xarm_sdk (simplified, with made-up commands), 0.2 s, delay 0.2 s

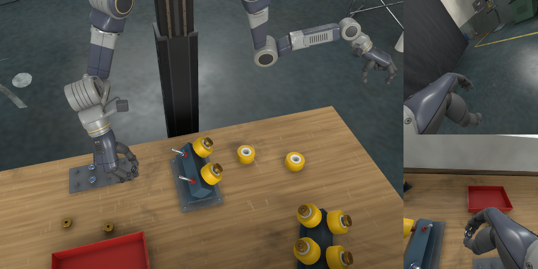R 489 -243 154, -4 51 -86, 89 -37 -25, 14, tips 15 31 124, 24 61 125, 6 60 125, -10 42 56, -22 42 51. L 266 698 80, 19 16 -97, -49 -84 -23, 62, tips 15 -8 124, 24 -85 125, 6 -85 125, -10 -40 67, -21 -39 59. Base. Camera 1009 -188 870, -63 16 -76, 26 97 0
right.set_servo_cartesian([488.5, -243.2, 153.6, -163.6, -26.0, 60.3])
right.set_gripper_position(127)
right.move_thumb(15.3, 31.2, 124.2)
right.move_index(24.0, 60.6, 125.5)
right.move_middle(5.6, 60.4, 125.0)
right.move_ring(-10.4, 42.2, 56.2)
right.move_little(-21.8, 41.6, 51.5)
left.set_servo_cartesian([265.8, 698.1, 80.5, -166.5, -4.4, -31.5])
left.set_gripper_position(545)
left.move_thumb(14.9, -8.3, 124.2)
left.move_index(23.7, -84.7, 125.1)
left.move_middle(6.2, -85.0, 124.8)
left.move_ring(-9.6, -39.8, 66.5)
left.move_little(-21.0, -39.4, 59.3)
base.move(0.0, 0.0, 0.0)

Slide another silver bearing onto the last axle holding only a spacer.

right.set_servo_cartesian([512.8, -184.5, 156.2, -156.0, -32.4, 50.1])
right.set_gripper_position(0)
right.move_thumb(16.0, 43.2, 120.6)
right.move_index(22.9, 54.8, 123.7)
right.move_middle(6.2, 54.9, 123.4)
right.move_ring(-10.2, 42.1, 56.2)
right.move_little(-21.4, 41.6, 51.4)
left.set_servo_cartesian([265.8, 697.9, 80.7, -166.5, -4.4, -31.5])
left.set_gripper_position(549)
left.move_thumb(14.9, -8.8, 124.2)
left.move_index(23.7, -84.1, 125.1)
left.move_middle(6.1, -85.2, 124.8)
left.move_ring(-9.7, -40.3, 66.1)
left.move_little(-20.9, -39.3, 59.3)
